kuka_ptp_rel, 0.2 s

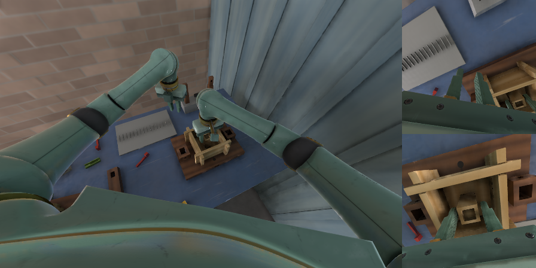R joints 58 2 -70 81 93 -123 78, 428 38 112, 0 0 -100, -57 82 0, 45. L joints 58 27 -48 84 104 -135 -94, 522 199 168, 0 0 -100, -8 -100 0, 23. Torso joints 391. Base. Camera 118 12 615, 54 9 -84, 17 -99 0

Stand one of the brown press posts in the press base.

R: PTP_REL {A1 0.68, A2 0.06, A3 -0.01, A4 0.41, A5 1.14, A6 -0.72, A7 0.82}
